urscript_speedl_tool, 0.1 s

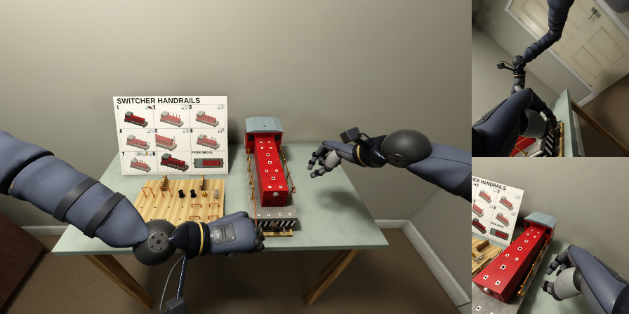R 220 398 405, -42 90 4, -2 -5 100, 4, tips 15 32 125, 16 60 125, 6 43 74, -10 40 66, -21 39 59. L 48 446 205, 47 85 24, -86 50 -10, 0, tips 15 -42 124, 17 -51 125, 6 -45 62, -10 -43 56, -22 -42 51. Base. Camera 1375, 0 65 76, 100 0 0

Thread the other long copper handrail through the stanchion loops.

speedl(in_tool([0.000, 0.000, 0.000, 0.00, 0.00, 0.00]), a=5) # right
rq_move(243) # right
set_thumb([0.000, 0.000, 0.000]) # right
set_index([0.000, 0.000, 0.000]) # right
set_middle([0.000, 0.000, 0.000]) # right
set_ring([0.000, 0.000, 0.000]) # right
set_little([0.000, 0.000, 0.000]) # right
speedl(in_tool([-0.009, -0.001, 0.008, 0.00, 0.00, 0.00]), a=5) # left
rq_move(255) # left
set_thumb([0.000, 0.000, 0.000]) # left
set_index([0.000, 0.000, 0.000]) # left
set_middle([0.000, 0.000, 0.000]) # left
set_ring([0.000, 0.000, 0.000]) # left
set_little([0.000, 0.000, 0.000]) # left
set_base([0.000, 0.000, 0.00])
